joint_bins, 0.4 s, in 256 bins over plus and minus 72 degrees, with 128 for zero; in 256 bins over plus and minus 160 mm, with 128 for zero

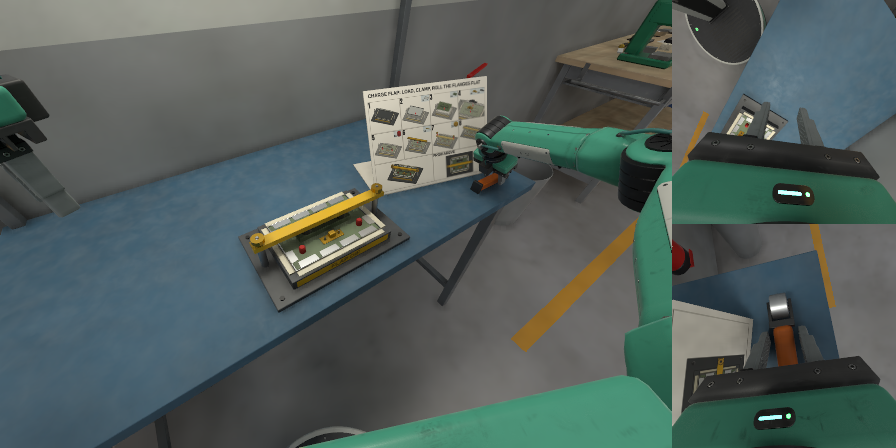R joints 96 47 -123 53 -104 63 84, 754 -645 888, 20 -51 -84, -93 -37 0, 42. L joints 128 57 -93 119 122 -105 -156, 424 261 1202, 0 0 -100, 65 76 0, 41. Torso joints 602. Base. Head -10 45. Camera 135 -15 1395, 69 -12 -71, -17 -98 0

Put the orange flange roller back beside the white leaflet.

131 129 128 132 128 131 128 98 128 128 128 128 128 128 128 95 128 128 128 128 128 128
